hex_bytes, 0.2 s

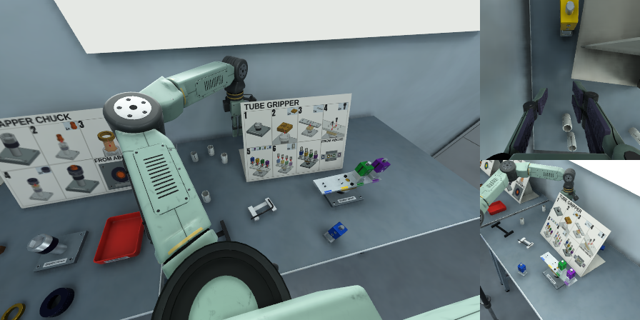R -18 438 582, 0 100 0, 29 0 -96, 44. Base. Head -12 48. Camera 541, 0 74 67, 100 0 0

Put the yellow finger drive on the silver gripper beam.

9438187FB800800800A2E800800800800800
